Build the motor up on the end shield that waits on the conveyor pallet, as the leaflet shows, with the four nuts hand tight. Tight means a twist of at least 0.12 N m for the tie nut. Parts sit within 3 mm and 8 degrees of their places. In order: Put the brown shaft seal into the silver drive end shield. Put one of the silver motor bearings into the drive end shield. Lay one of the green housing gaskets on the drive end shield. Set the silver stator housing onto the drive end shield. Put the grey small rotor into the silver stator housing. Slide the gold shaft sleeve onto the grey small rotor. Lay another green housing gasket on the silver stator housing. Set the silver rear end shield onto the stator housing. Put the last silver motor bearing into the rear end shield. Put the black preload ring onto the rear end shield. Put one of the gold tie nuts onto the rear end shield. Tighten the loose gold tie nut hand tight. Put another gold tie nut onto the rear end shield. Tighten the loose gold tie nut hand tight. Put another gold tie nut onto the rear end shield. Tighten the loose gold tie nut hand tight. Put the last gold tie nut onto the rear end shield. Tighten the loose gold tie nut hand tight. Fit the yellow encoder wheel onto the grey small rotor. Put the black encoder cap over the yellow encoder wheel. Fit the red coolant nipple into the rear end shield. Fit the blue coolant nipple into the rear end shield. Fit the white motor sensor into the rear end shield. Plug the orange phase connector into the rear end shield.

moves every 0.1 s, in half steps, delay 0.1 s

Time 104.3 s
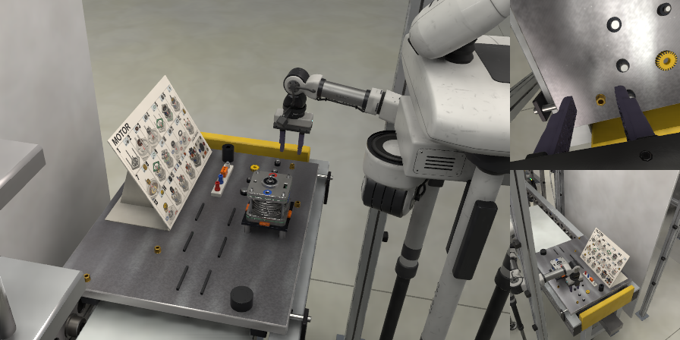C533 R539719611500600500402500518043e620667570

R510550538500480500500
R504528518
R500512506
hold
hold
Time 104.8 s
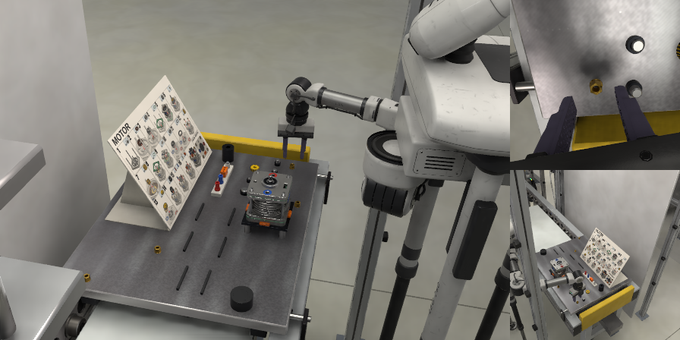C533 R542728618500600500400500506043e618670570

hold
hold
R499520501500512500486
R500540503501524499500
R500548503501520499500
R500538500
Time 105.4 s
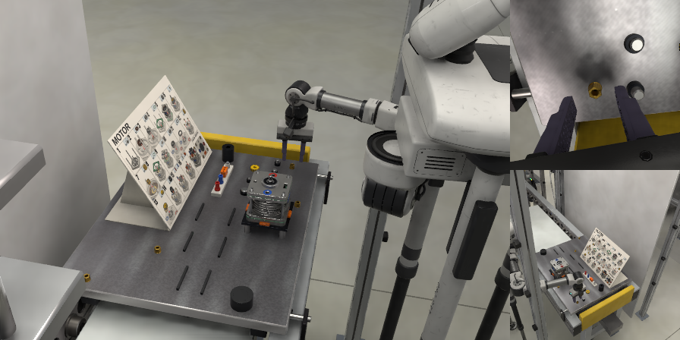C533 R541732618500600500401500514043e618672570

R500522500
hold
hold
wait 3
R500502500500500500471
R501504501
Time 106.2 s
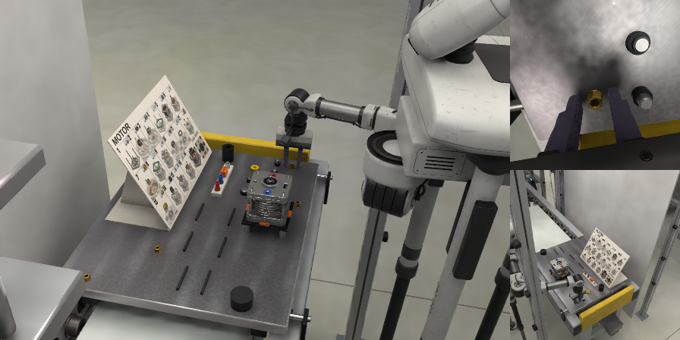C533 R541737618501600500402500517029e618674570

hold
hold
hold
hold
hold
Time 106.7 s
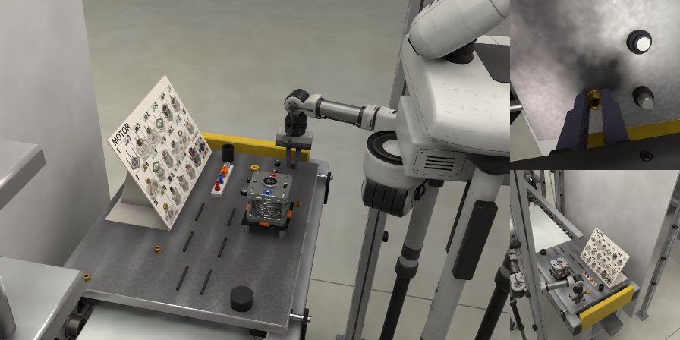C533 R541738618501600500402500517014e618674570

hold
R500470494500496500500
R498438484500490500500
R493420462501476501500e514466497
R487422436499460501500e517470494
R488428418500448500500e524470490
